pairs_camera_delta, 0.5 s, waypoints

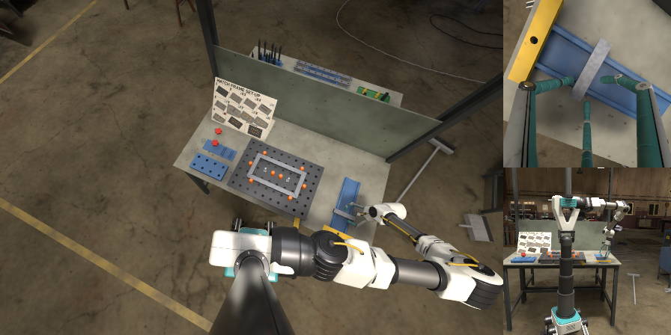R 576 277 1159, -17 28 94, 43 -84 33, 60, tips 0 -36 200, 31 18 199, -31 18 199. Base. Camera 2038, -1 -36 -93

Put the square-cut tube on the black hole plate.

position x=+0 y=+0 z=+0 grip=-28 thumb thumb_x=+0 thumb_y=+5 thumb_z=+0 index index_x=-17 index_y=-10 index_z=+0 middle middle_x=+17 middle_y=-10 middle_z=+0 | base forward=+0 left=+0 turn_left=+0.0
